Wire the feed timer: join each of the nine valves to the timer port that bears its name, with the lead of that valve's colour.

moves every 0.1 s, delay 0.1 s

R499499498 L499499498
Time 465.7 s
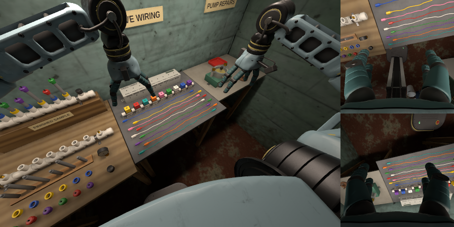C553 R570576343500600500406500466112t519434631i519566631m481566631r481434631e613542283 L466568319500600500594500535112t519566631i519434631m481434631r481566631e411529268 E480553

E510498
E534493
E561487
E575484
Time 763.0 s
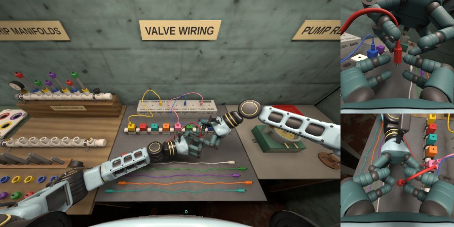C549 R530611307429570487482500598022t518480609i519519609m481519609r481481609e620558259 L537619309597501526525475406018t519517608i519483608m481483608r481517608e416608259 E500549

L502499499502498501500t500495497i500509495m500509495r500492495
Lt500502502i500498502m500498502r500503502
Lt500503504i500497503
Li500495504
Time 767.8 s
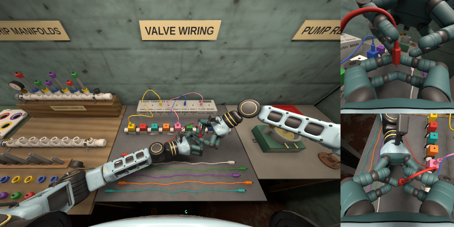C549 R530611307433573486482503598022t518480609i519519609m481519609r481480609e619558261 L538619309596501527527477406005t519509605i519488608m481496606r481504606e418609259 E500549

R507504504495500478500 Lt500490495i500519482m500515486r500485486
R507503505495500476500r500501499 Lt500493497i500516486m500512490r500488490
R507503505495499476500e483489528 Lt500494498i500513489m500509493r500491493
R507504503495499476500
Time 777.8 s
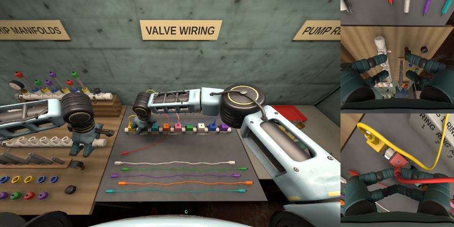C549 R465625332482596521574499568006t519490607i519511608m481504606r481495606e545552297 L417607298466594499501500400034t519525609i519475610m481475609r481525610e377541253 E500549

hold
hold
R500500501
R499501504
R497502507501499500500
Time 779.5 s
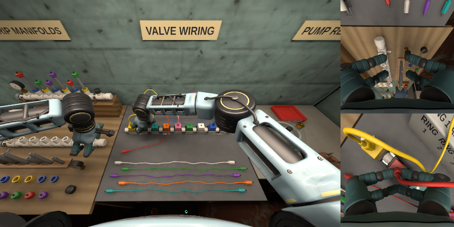C549 R463630336482596522573498568005t519490606i519511607m481504606r481495606e542556297 L417607298466594499501500400034t519525609i519475610m481475609r481525610e377541254 E500549

R502513499
R501516499
R502513499
R502513499
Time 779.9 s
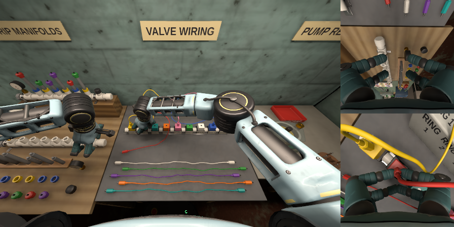C549 R463632336481596522573498568005t519490605i519511606m481504606r481495606e541556297 L417607299465594500501500400034t519525609i519475610m481475609r481525610e377541254 E500549

hold
R502511499i500477478
R503507499
R503503499
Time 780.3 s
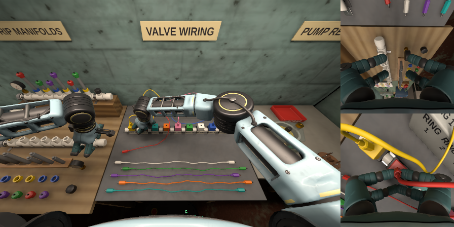C549 R463632336481596522573498568005t519490605i519511605m481504606r481495606e541557297 L417607299466594499501500400034t519525609i519475610m481475609r481525610e377541254 E500549

R503500499
R503497499
R503497499499500500500
hold
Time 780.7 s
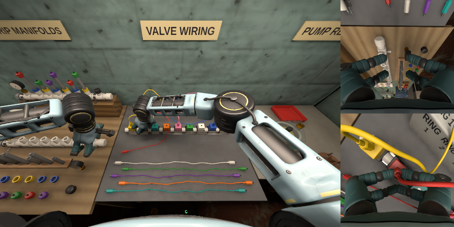C549 R463631335482596521573498568006t519490606i519512606m481504606r481495606e542556296 L418607298466594499501500400034t519525609i519475610m481475609r481525610e377541253 E500549

R502498499
hold
hold
Rt500514488i500478479m500483481r500518481 Lt500495500i500504500m500505500r500496500
Rt500506495i500488490m500493492r500507492
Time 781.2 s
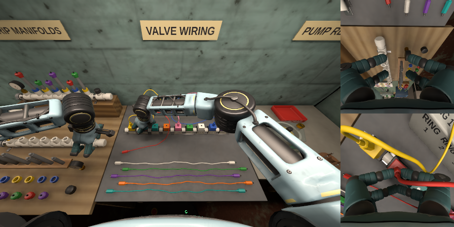C549 R463631335482596521573499568006t519490606i519511607m481504606r481495606e542556296 L418607298466594499501500400033t519524610i519475610m481476609r481525610e377541253 E500549

Rt500495501i500502500m500509501r500492501
Rt500492503i500507502m500515503r500486503 Lt500495500i500506500m500505500r500494500
Rt500491502i500509502 Lt500495500m500505500
Rt500493502i500508502 Lt500498498i500504498m500503498r500497498
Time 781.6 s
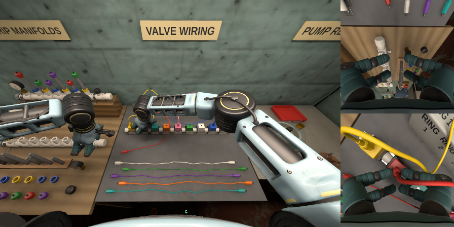C549 R463630335482596521573499568018t519483609i519516608m481515608r481485608e542556296 L418607298465594499501500400021t519518609i519481610m481482609r481519610e377541253 E500549

Rt500498501i500504501 Lt500493495i500511493m500511493r500490493
Rt500501500i500501500 Lt500499500i500502500m500501500r500498500
Ri500499500 Lr500500501
hold
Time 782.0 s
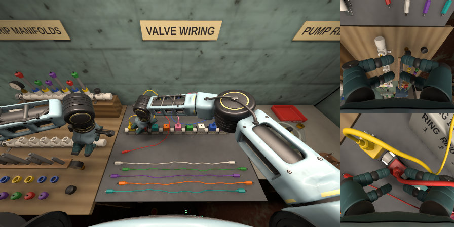C549 R463630335482596521573499568023t519481609i519520609m481519609r481481609e542556296 L417607298466594499501500400013t519515608i519486608m481486607r481514608e377541253 E500549

hold
hold
R501498499
R501496499
R503491498
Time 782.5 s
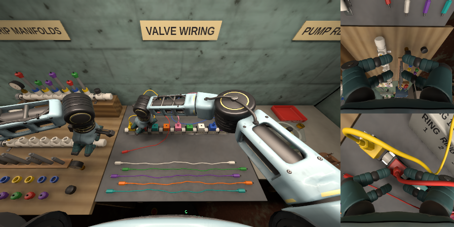C549 R463630335482596521573499568022t519481609i519519609m481519609r481481609e542556296 L417607298466594499501500400015t519516609i519484609m481484609r481516609e377541253 E500549

R505485495
R508477491
R512469486e517478504 Le501500501
R515460483e522471503
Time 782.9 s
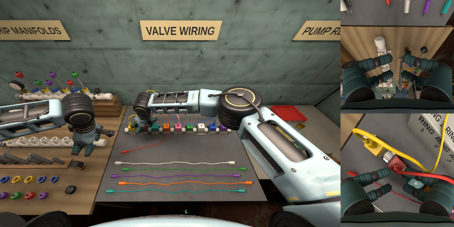C549 R465624333482596521573499568022t519481609i519519609m481519609r481481609e546551297 L418607298466594499501500400015t519516609i519484609m481484609r481516609e377541253 E500549

R516452481
R516445481 L503501499
R516440482 L506505500500499501500
R520442484500498500500 L513513503500496503500
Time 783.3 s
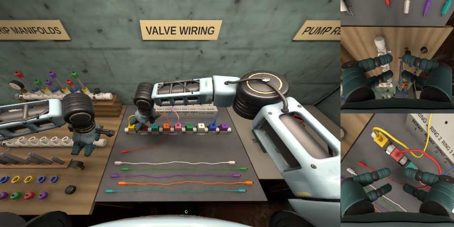C549 R470607328481596522573499568022t519481609i519519609m481519609r481481609e554541298 L418607298465594499501499400015t519516609i519484609m481484609r481516609e377540254 E500549

R527450485501495502500e535476496 L522524506500492505500
R539464488502491504500e551484494 L532535509500489506500
R553480491503487507500e568495490 L538544511499487508500
R564493494505483509500e581506483 L540550510499487508500
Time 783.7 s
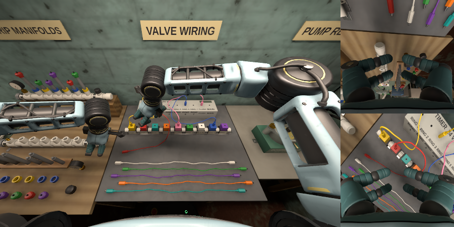C549 R481594324476594522567500574022t519481609i519519609m481519609r481481609e569535296 L426617301459591494512499401015t519516609i519484609m481484609r481516609e387538270 E500549

R571502495506480511500e589515473 L536552509500488507500
R575507494506479511500 L529547506501490505500
R576509494506478512500 L520538504501493503500
R574509494506479511500 L512526501501495502500
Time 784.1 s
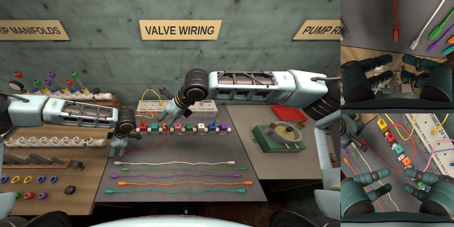C549 R502595322459589521549502587022t519481609i519519609m481519609r481481609e597541285 L435632303453588488524500403015t519516609i519484609m481484609r481516609e400544285 E500549

R571509495506480511500 L506514500
R562509496506482509500
R550507497504486508500
R534505498503490505500
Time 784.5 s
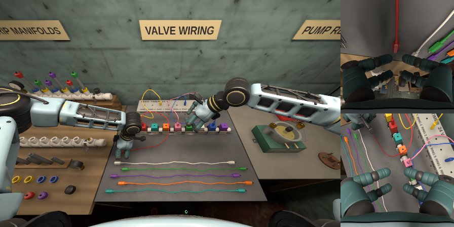C549 R522598321445582517530501595022t519481609i519519609m481519609r481481609e615549268 L436636304453587488526500403015t519516609i519484609m481484609r481516609e403546287 E500549

hold
hold
hold
hold
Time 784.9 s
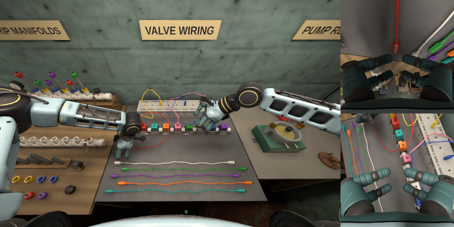C549 R527598321443581515526500597022t519481609i519519609m481519609r481481609e618550264 L437636304453587488526500403015t519516609i519484609m481484609r481516609e403546287 E500549

hold
hold
hold
L499500499
R499500499 L498500500
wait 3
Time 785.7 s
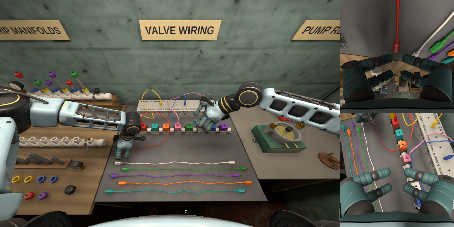C549 R527598321443581515526500597022t519481609i519519609m481519609r481481609e618550264 L436636304453587488526500403015t519516609i519484609m481484609r481516609e402546287 E500549

hold
L501504500500502500500
L503509500500505499500e503512502
Re499496501 L504516501500507499500e503517503
Re500496501 L504521502500507499500e504520503
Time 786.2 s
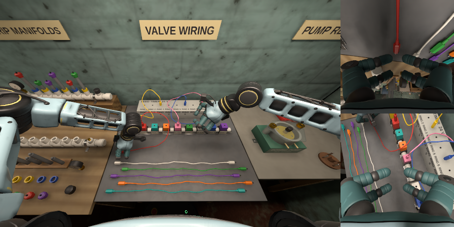C549 R527598321443581515526500597022t519481609i519519609m481519609r481481609e617550264 L437638304453587489523500403015t519516609i519484609m481484609r481516609e403548287 E500549

L503521501500505500500
L501519500
L501513500
L500509499
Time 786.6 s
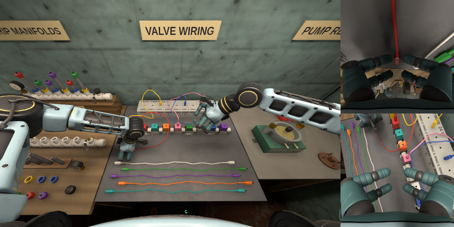C549 R527599321443581515526500597022t519481609i519519609m481519609r481481609e617549264 L438645305452587491518500402015t519516609i519484609m481484609r481516609e405554288 E500549

hold
Lt500501501i500499501
hold
hold
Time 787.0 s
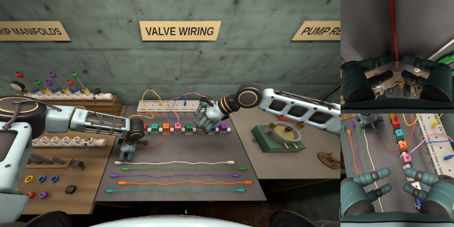C549 R527599322443581515526500597022t519481609i519519609m481519609r481481609e617550265 L438646306453588492518500402015t519515608i519484608m481484609r481516609e404554289 E500549

Lt500496501i500504501m500505500r500495500
hold
Lm500505500
R499499500 Lt500497501i500503501m500505500r500495500
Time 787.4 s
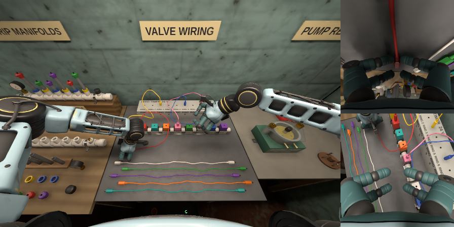C549 R527599322443581515526500597022t519481609i519519609m481519609r481481609e617550265 L438646305453588492518500402007t519511607i519488607m481488609r481512609e404554289 E500549

Lt500497502i500503502m500505500r500495500
Lt500497502i500503502m500505500
Lt500499502i500501502m500505500r500495500
Lt500498499i500504498m500505497r500495497
